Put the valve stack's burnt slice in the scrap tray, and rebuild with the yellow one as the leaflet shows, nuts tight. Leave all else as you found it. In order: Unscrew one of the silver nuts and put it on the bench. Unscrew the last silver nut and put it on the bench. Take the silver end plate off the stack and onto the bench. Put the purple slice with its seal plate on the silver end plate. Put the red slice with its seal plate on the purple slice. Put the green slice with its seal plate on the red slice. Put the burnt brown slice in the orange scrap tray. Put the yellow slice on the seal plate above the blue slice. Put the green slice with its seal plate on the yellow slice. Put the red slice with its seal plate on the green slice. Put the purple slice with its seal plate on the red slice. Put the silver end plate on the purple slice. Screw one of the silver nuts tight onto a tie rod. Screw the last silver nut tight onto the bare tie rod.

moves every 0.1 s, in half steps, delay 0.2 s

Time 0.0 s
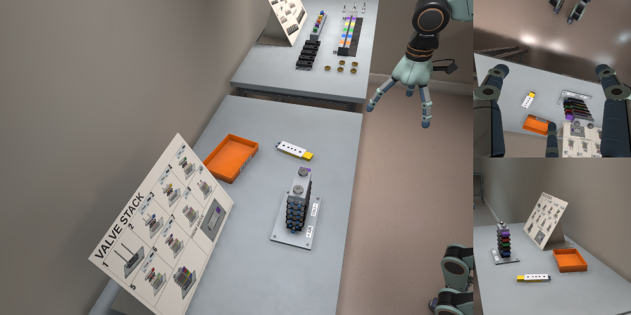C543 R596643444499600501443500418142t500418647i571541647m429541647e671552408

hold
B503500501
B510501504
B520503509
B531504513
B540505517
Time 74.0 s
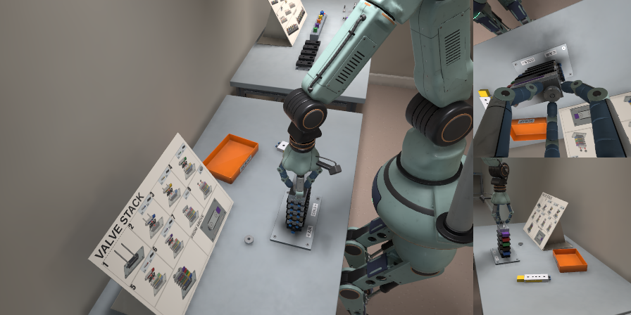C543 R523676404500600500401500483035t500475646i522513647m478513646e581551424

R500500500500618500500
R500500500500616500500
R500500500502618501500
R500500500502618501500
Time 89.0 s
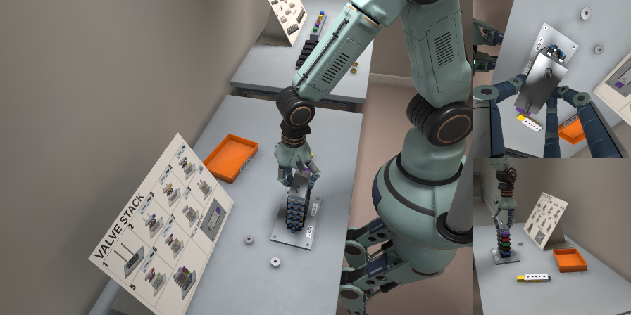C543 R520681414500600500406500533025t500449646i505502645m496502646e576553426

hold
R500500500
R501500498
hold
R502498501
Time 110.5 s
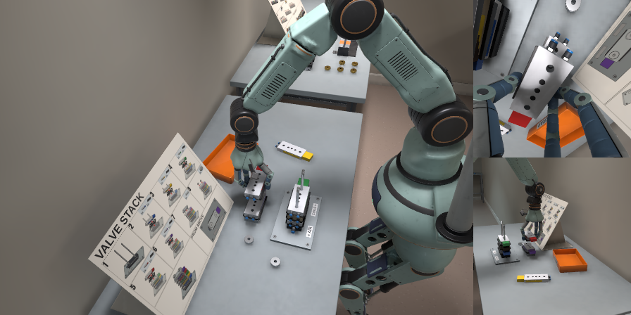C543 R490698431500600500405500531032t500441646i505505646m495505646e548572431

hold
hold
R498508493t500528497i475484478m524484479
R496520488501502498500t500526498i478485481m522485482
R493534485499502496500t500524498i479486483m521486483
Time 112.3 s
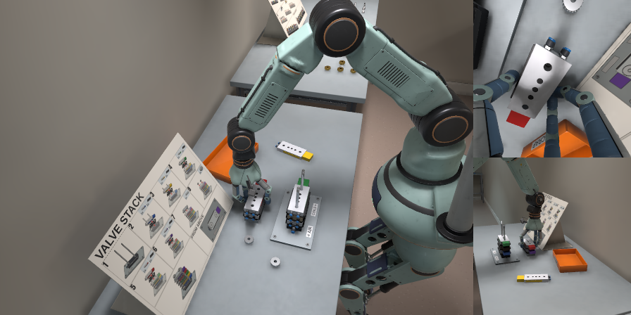C543 R488710427502600499405502532044t500431645i509505646m491506646e541579429

Rt500501502
Rt500502502
Rt500499501
hold
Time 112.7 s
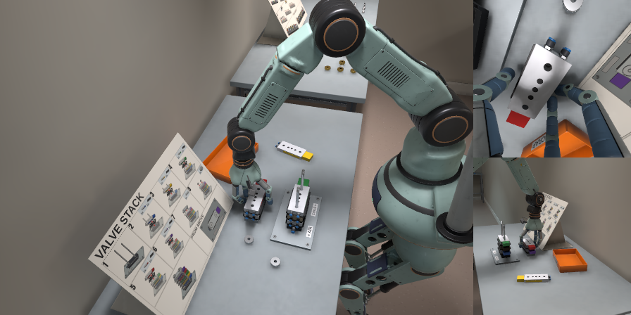C543 R488710427502600499405502532050t500428646i512506647m489507647e541579429

Rt500497500
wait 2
R497490501
R495478502
R497456501
R500434500
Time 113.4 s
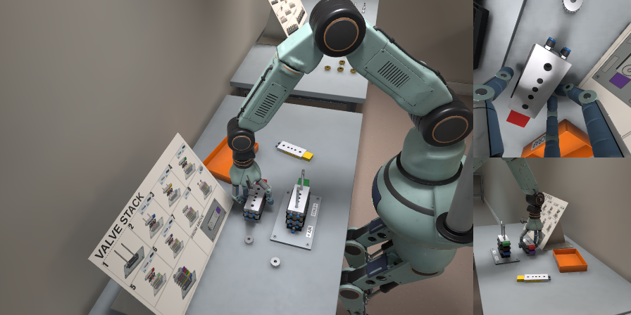C543 R488708427502600499405502532052t500426646i512506647m489507647e542578429

R508420496
R517414493
R542424483501500498500
R569440474501500496500
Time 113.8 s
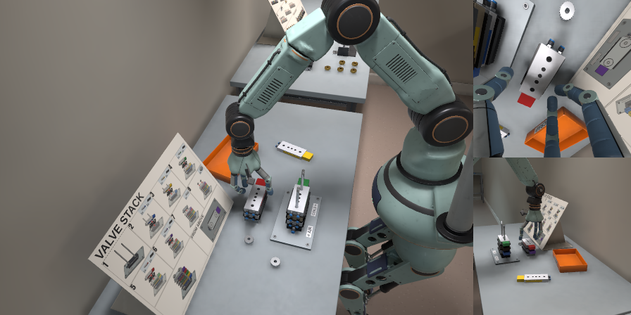C543 R489693427502600499405502532052t500426646i512506647m489507647e551569429

R586454467
R592464463499502496500
R587476465
R572494471
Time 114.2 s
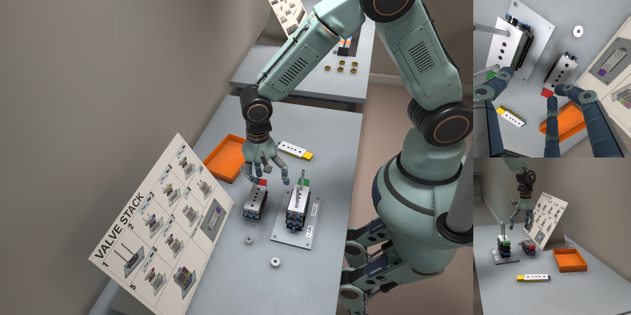C543 R504681421503600500405503532052t500426646i512506647m489507647e567558427

R550526480
R530554487499500497500
R512568496
R504568499499500497500
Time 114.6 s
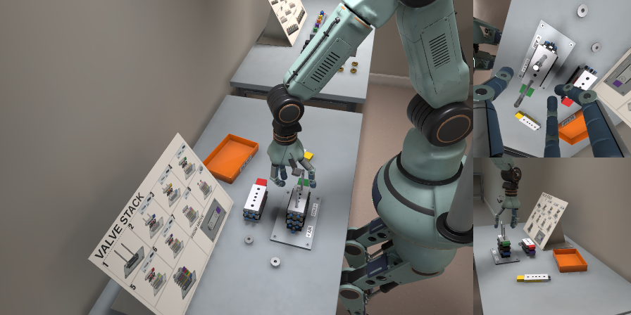C543 R518683415504600499406504533052t500426646i512506647m489507647e570556425

R502558501
R500544500
R500532500
R500522500
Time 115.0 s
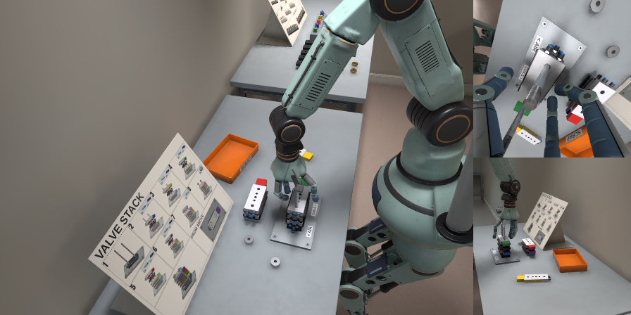C543 R519696415506600499406506533052t500426646i512506647m489507647e561562424

R502512501
hold
R500500500
hold
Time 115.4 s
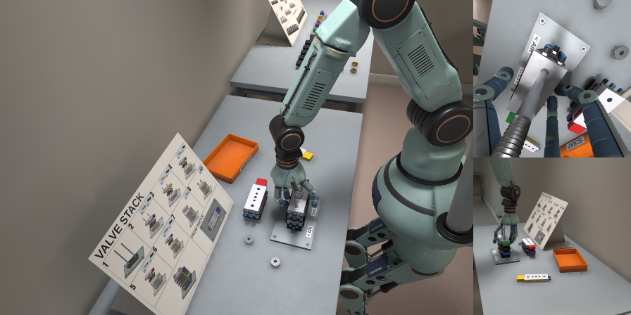C543 R519701415505600499406505533052t500426646i512506647m489507647e558563424

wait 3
Rt500516500i496498500m504497500
hold
R500500500499500502500t500514500i495498500m505497500
Rt500504500i495497500
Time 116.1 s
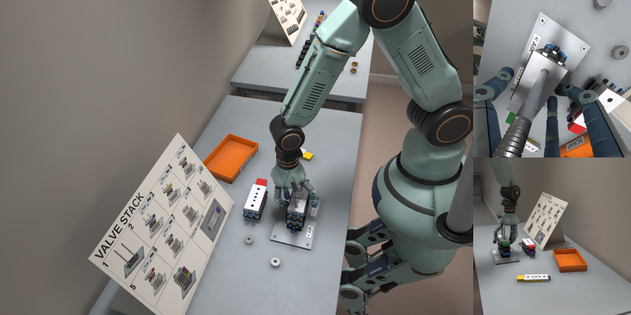C543 R519700415505600499406505533044t500434647i510506647m490506647e558563424

R502500501i495497499m500499499
R503500499t500511500i494495495m507495495
Rt500522499i483489487m519488487
Rt500533496i474483477m528483477
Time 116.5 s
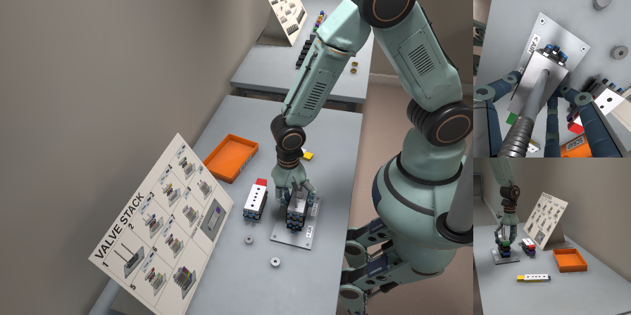C543 R519700415504600498406505533038t500438646i507505648m492506647e559563424

R502498501t500534495i473481474m529481474
Ri472482474
hold
Ri473482475
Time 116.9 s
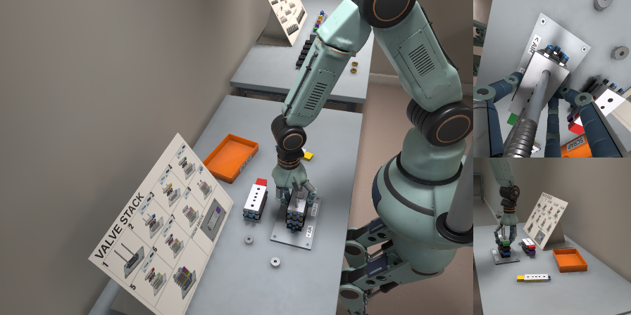C543 R519700415504600498406505533033t500442646i505505646m495505646e559563424

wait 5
R500490500
R500476500
R500458500
R500444500
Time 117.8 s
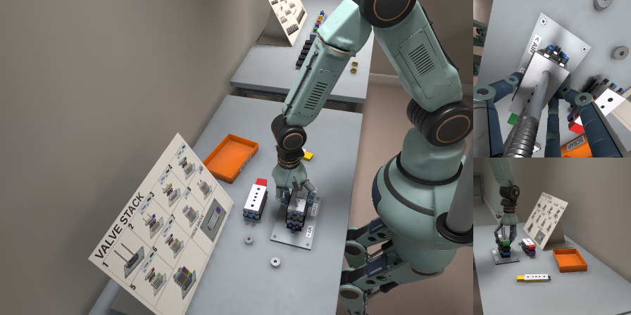C543 R519699415504600498406505533033t500442646i505506646m495506646e561562424

R500434500
R500430500
R498430499
R498432499
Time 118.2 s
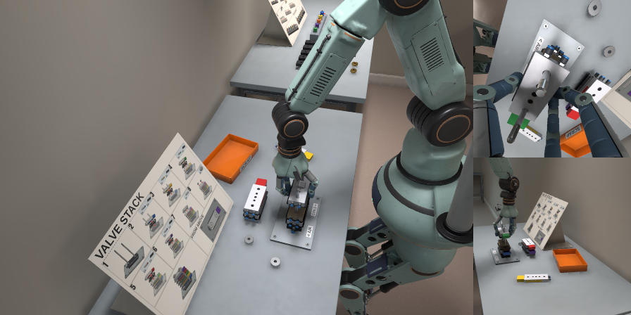C543 R520686415504600498406504533033t500442646i505506646m495506646e571555425

R500430500
R497432501
R490444505
R480464510
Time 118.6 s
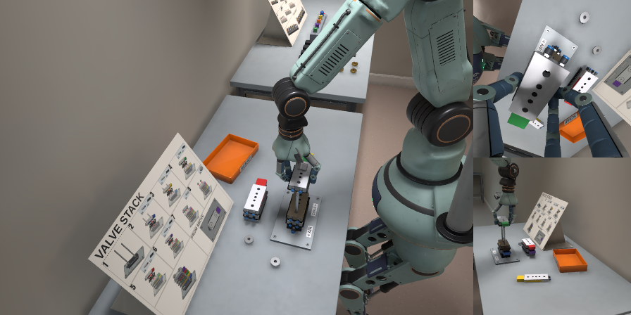C543 R520671415504600498406504533033t500442646i505506646m495506646e582551427

R465496515
R454526522
R444552527
R437564528
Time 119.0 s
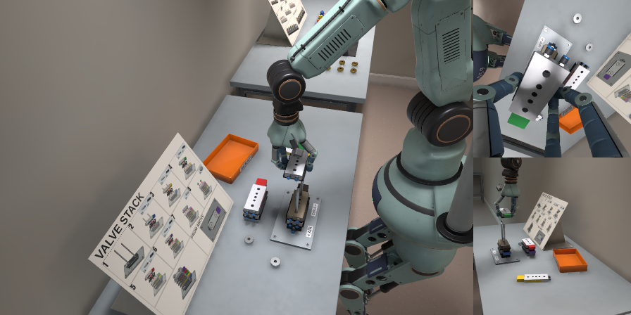C543 R513668418504600498406505533033t500442646i505506646m495506646e578553427

R436568530500498500500
R436568530
R439564529
R447556524
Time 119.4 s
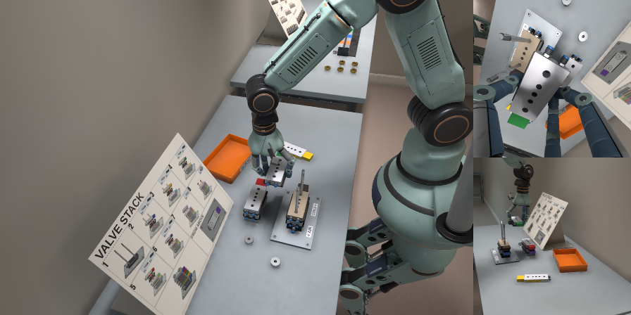C543 R501680424505600498405506532033t500442646i505506646m495506646e560562428

R462542518
R474528512
hold
R497502501
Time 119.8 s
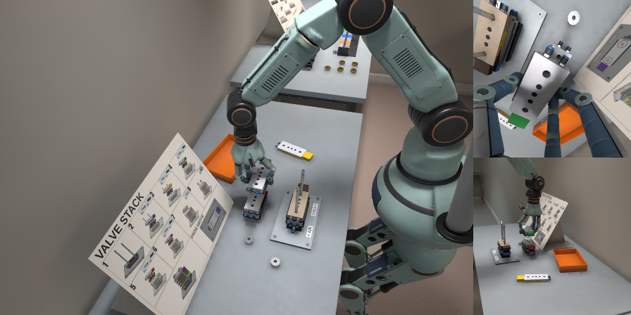C543 R491691429505600498405506532033t500442646i505506646m495506646e550570430

hold
hold
hold
R498510495t500529497i475483479m525483479
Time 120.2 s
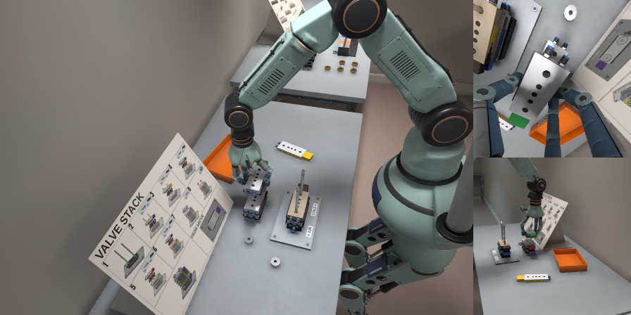C543 R490692429505600498405505532033t500442646i505506646m495506646e550570430

R495520490503498499500t500526497i478484481m523484481
R493534483503498497500t500525498i479485483m521485483
R492540480503500497500t500523498i480486484m520486484
R494538487i481486485m519486485
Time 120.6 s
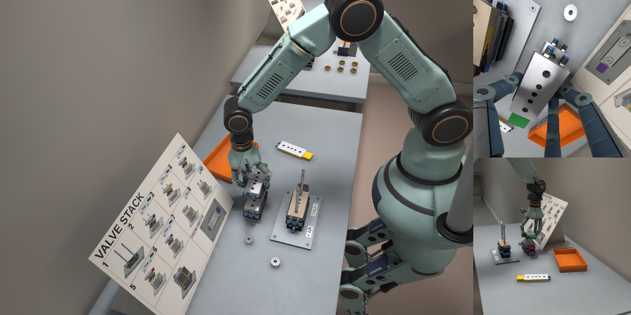C543 R489696427506600500405505531033t500442646i505506646m495506646e547573429

R498526495t500522499i482487486
R501518498t500521499m518487486
R502512501
R500506500i482487487m518487487
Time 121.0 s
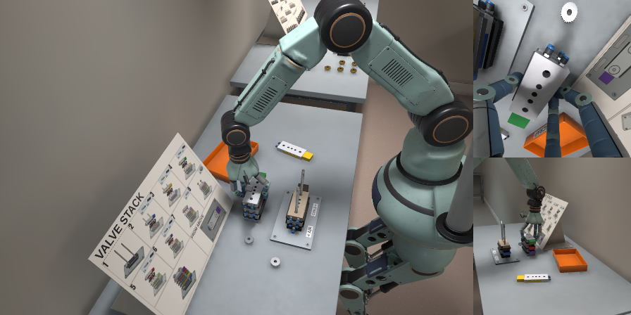C543 R488703425506600500405506532034t500441646i506506646m495506646e543577428

Rt500521499i483488487
R500500500501500498500m517487487
hold
hold
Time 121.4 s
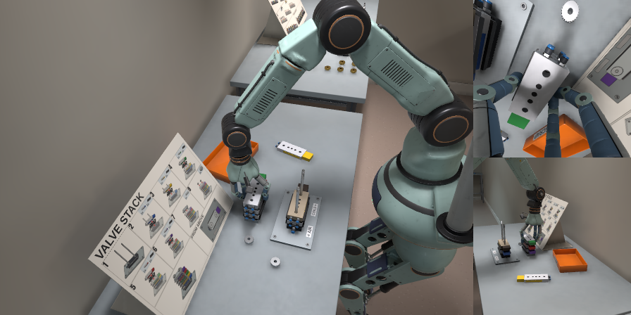C543 R488703425507600501405506532034t500441646i506506646m495506646e542578428

Rt500494500i500499498m501499498
Rt500488498i504502500m496502500
Rt500486497
R500502500t500487497i504503501m495503501
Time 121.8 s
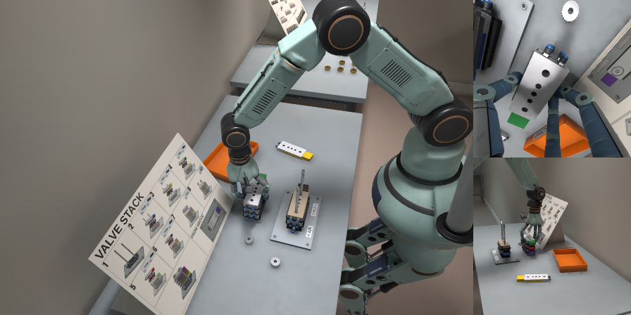C543 R488704425507600501405506532039t500436646i507506646m494506646e542578428

Rt500497501i503501501m497501501
R500500500t500503502
Rt500503503i501499500m499499500
Rm499499500
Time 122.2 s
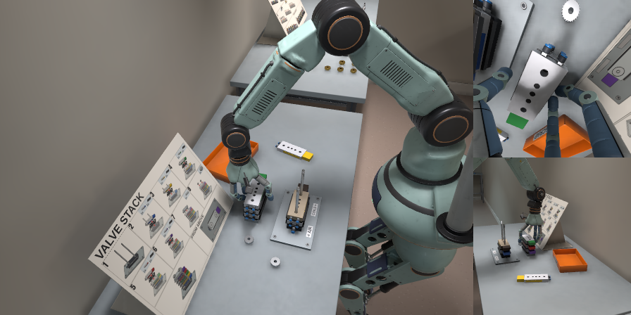C543 R488704425507600501405506532050t500428645i511508647m489508647e542578427

Rt500499501
Rt500497500
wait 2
R497490501
R496476501499500502500
R497452501
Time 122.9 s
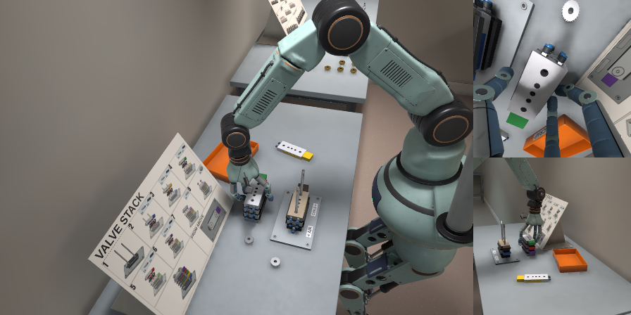C543 R488704425507600501405507532052t500425646i511507646m489507647e543577428

R502432501
R510418497
R522418491
R548432483499500497500
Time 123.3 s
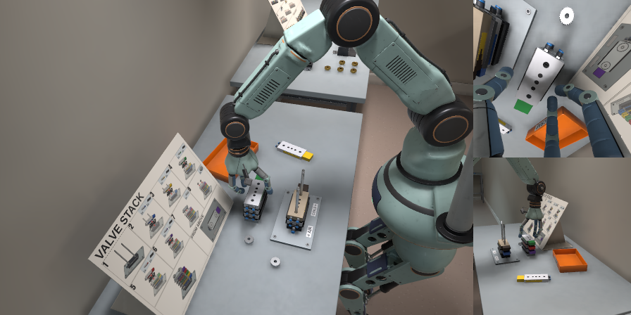C543 R488692425506600500405505532052t500425646i511507646m489507647e550570428

R575454476497502497500
R592472469497502497500
R599482467498502495500
R591500471498502495500
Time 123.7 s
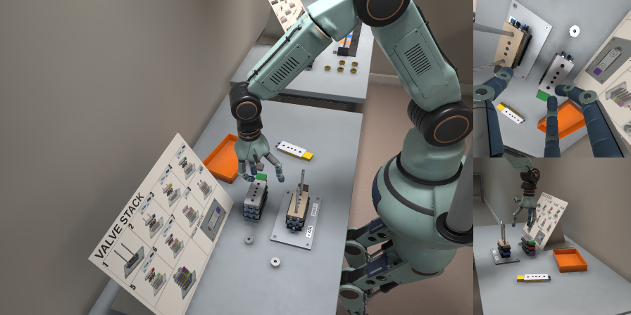C543 R500679421507600499406507532052t500425646i511507646m489507647e564560427

R574518478497500497500
R545544486497500497500
R524566492
R508576496
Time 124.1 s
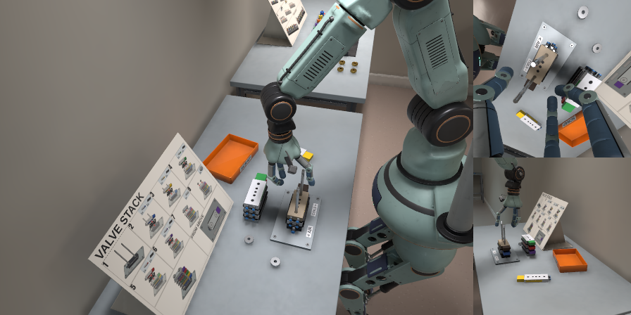C543 R518680415508600497406509532052t500425646i511507646m489507647e570556426

R503572499
R500558500
R500546500
R500534500
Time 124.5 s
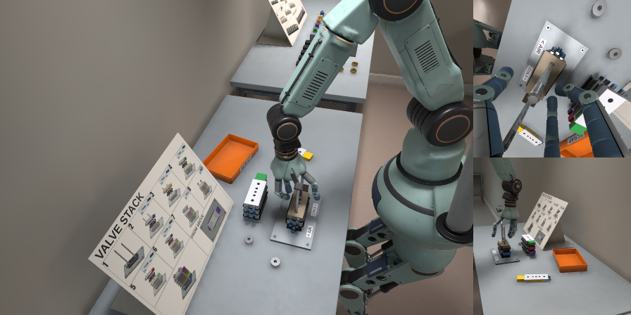C543 R520696414510599497406510533052t500425646i511507646m489507647e560562424

R500524500
hold
hold
R502502501
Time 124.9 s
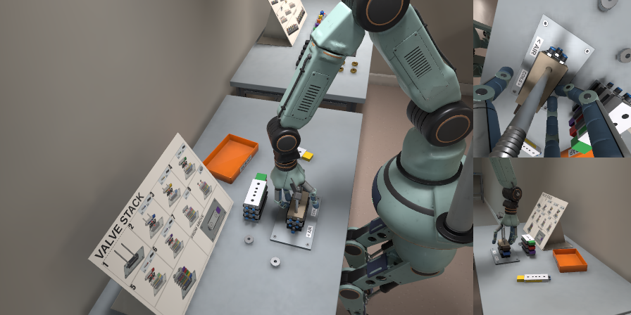C543 R520703414510599497406510533051t500425646i511507646m489507646e556565424

Ri501500501
Rm499501501
Rm498501501
Ri502501501
R500502500i503501502m497501502
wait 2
Rt500516500i495497500m505497500
R500502500499500497500
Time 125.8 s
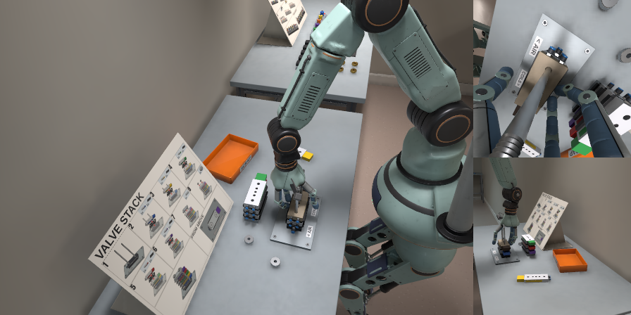C543 R520702414509600497406510533051t500426646i511506647m489507647e556565424

Rt500514500i494497500m506497500
R502502501t500509500i495497500m505497500
R504502499t500508500
Rt500506500
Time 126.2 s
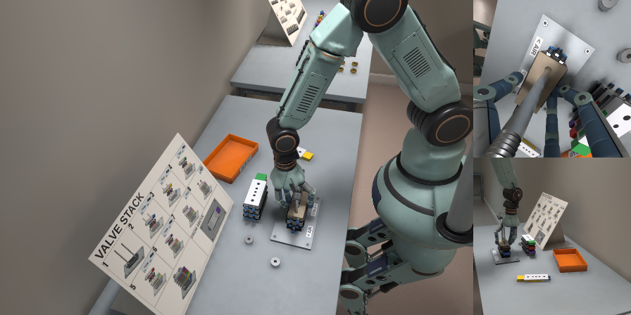C543 R520702414510599496406511533032t500443647i507503648m493504648e556565424

Rt500509499i488493492m512493492
R504504499t500527495i469482472m531482472
Rt500544487i458476449m542476449
Rt500548483i456475441m544475441
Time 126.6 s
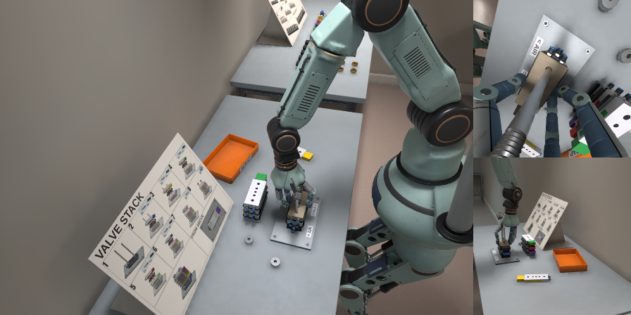C543 R520702414510599496406511533027t500447646i505503647m495503647e556565424

Rt500549482i455474441m545474441
R503502499
Rt500547483
hold
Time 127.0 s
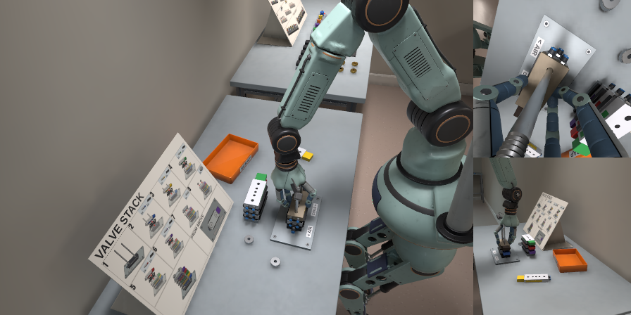C543 R520702414510599496406511533025t500451645i504504647m495504647e556565424

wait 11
R500492500
R500478500
R500456500i455472440
R500438500
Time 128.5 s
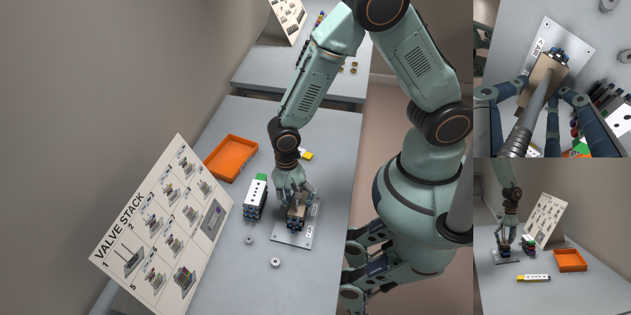C543 R520700414510599496406511533025t500451645i504505647m495504647e558564424

R500430500
R500428500
R498426499
R498426499m545472440
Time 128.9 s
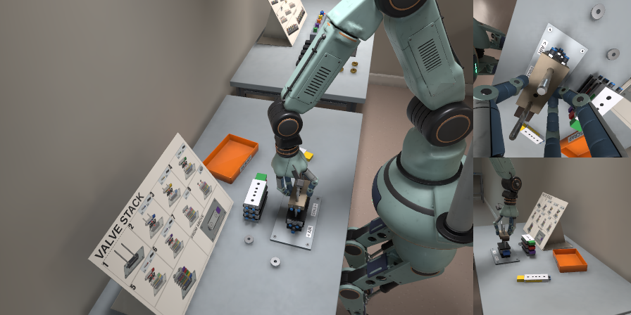C543 R520686414510599496406511533025t500451645i504504647m495504647e568557425

R500426500
R497430501
R493434508
R485442518500502500500
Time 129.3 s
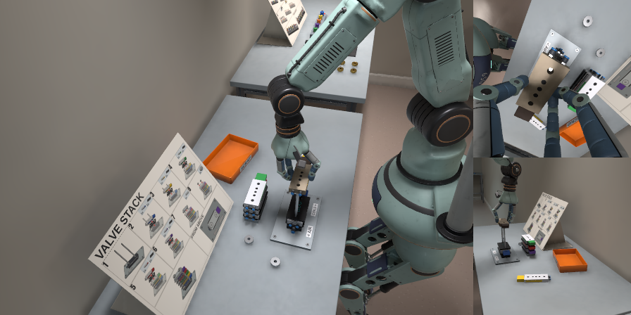C543 R520670414510599496406511533025t500451645i504504647m495504647e579552427

R472474537500504500500
R458506553501506498500
R447530564501506498500
R443540571500506500500
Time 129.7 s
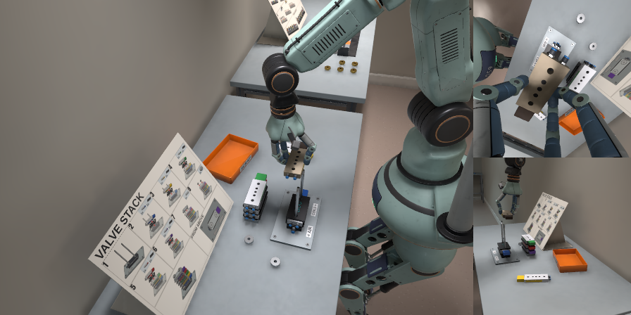C543 R515664422510599496407511535025t500451645i504504647m495504647e579552428

R441544575502508501500
R441546577502508501500
R441546575502506501500
R443548575501506503500
